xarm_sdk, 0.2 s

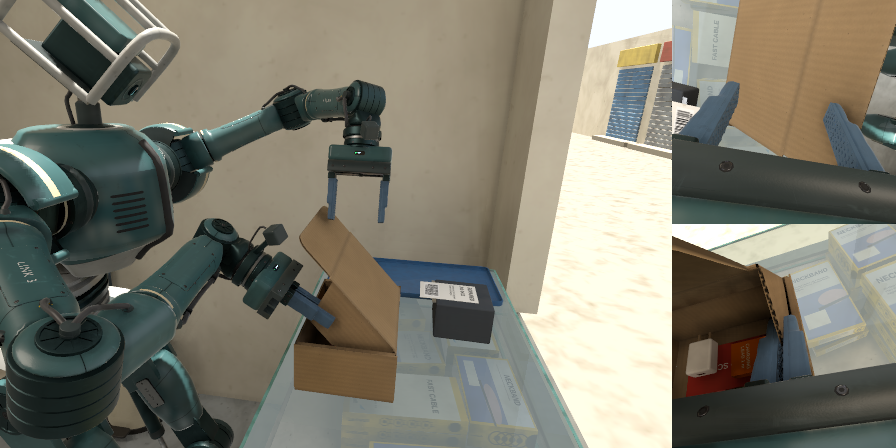R 475 -113 131, 86 -2 -51, -5 -100 -3, 2. L 500 39 255, 0 -35 -94, -100 0 0, 78. Base. Camera 569 -691 466, -14 94 -30, 99 15 3
right.set_servo_cartesian([475.2, -113.1, 131.1, -176.4, -59.4, -5.8])
right.set_gripper_position(17)
left.set_servo_cartesian([500.1, 38.7, 254.9, -179.9, -20.2, -89.9])
left.set_gripper_position(602)
base.move(0.0, 0.0, 0.0)

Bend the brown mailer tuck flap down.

right.set_servo_cartesian([475.2, -113.1, 130.2, -176.7, -59.0, -5.5])
right.set_gripper_position(148)
left.set_servo_cartesian([497.4, 32.9, 250.9, -180.2, -19.9, -90.6])
left.set_gripper_position(629)
base.move(0.3, 0.0, 0.0)
